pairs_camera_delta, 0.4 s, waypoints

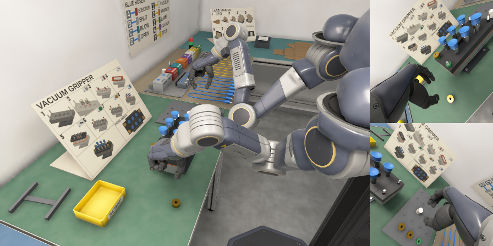R 66 -154 947, -1 82 57, -98 -12 16, 32, tips 15 23 124, 24 70 125, 7 70 126, -10 40 66, -21 39 60. L -42 131 640, 0 82 57, 81 34 -48, 37, tips 15 -21 124, 24 -72 125, 6 -72 126, -10 -40 66, -21 -39 60. Base. Camera 1411, 0 -82 -57

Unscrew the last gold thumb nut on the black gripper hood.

R: position x=+0 y=+0 z=+0 rotation rx=+0.1 ry=+0.0 rz=-0.1 grip=-1 thumb thumb_x=-1 thumb_y=+1 thumb_z=+0 index index_x=+0 index_y=+0 index_z=+0 middle middle_x=+0 middle_y=+0 middle_z=+0 ring ring_x=+0 ring_y=+0 ring_z=+0 little little_x=+0 little_y=+0 little_z=+0 | L: position x=-40 y=-70 z=+36 rotation rx=+0.1 ry=+14.6 rz=+10.3 grip=+1 thumb thumb_x=+0 thumb_y=+0 thumb_z=+0 index index_x=+0 index_y=+0 index_z=+0 middle middle_x=+0 middle_y=+0 middle_z=+0 ring ring_x=+0 ring_y=+0 ring_z=+0 little little_x=-1 little_y=+0 little_z=+0 | base forward=+0 left=+0 turn_left=+0.0
